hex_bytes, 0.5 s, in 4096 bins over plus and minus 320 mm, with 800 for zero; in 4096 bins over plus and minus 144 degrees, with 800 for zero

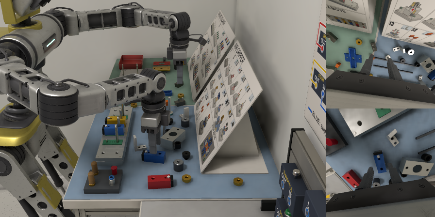R -41 621 962, 0 100 -1, 22 0 98, 41. L 46 549 1298, 0 100 0, -2 0 -100, 39. Base. Camera 676, -1 46 89, 100 3 0

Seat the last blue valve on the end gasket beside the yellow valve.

8037FE8AF800800800A03800800800800800800A4E800800800
